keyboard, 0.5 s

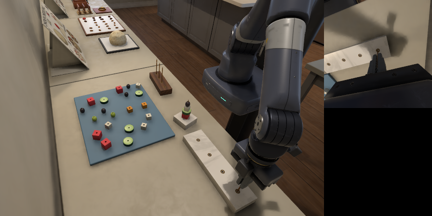R 246 507 275, 0 100 0, 43 0 -90, 3. Base. Camera 590, 3 66 75, 100 -5 0

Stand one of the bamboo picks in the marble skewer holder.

> d1 f3 x2
